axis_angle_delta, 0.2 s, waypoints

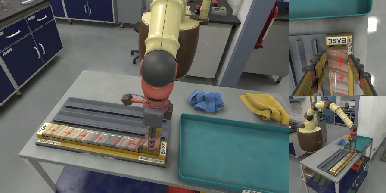R 766 -7 84, -1 1 -100, 100 -3 -1, 47. Base. Camera 1110 5 583, -74 -9 -67, -15 99 3

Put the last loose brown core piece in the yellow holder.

position: 0.1 0.0 -1.5; rotation: -0.29 -0.96 0.00 0.2; gripper: 3.7
base: 0.0 0.0 0.0
